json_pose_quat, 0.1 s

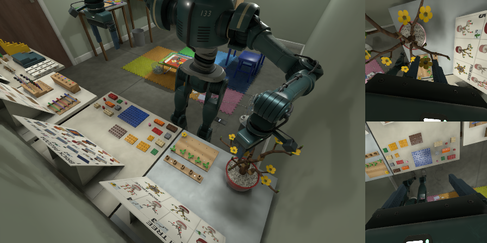R 408 -266 455, 0 0 -100, 0 -100 0, 110. L 494 439 305, 0 -1 -100, 91 -41 0, 31. Base. Camera 839 421 779, -54 -36 -76, -56 83 1
{"right": {"position": [0.408, -0.266, 0.455], "rotation": [0.000, -1.000, 0.000, 0.000], "gripper": 0.110}, "left": {"position": [0.494, 0.439, 0.305], "rotation": [0.004, 0.840, 0.542, -0.002], "gripper": 0.031}, "base": [0.000, 0.000, 0.000]}

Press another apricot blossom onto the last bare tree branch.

{"left": {"position": [0.502, 0.473, 0.308], "rotation": [0.002, 0.841, 0.541, -0.001], "gripper": 0.026}}
